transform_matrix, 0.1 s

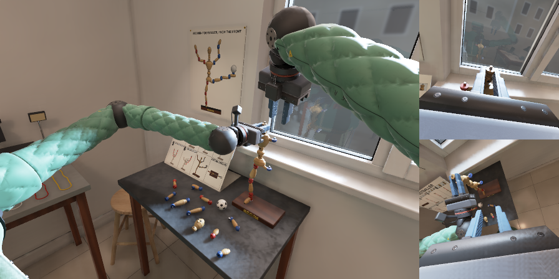R 726 -176 475, 39 16 -91, -8 -97 -21, 29. L 882 -52 374, 100 -10 1, -10 -100 1, 18. Camera 216 -413 630, 66 64 -39, 70 -72 2
right matrix: 0.918 -0.084 0.389 0.726 -0.157 -0.975 0.159 -0.176 0.365 -0.207 -0.908 0.475; gripper: 0.029
left matrix: -0.008 -0.096 0.995 0.882 0.012 -0.995 -0.096 -0.052 1.000 0.011 0.009 0.374; gripper: 0.018

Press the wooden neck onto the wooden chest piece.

left matrix: -0.008 -0.095 0.995 0.882 0.012 -0.995 -0.095 -0.051 1.000 0.011 0.009 0.373; gripper: 0.000
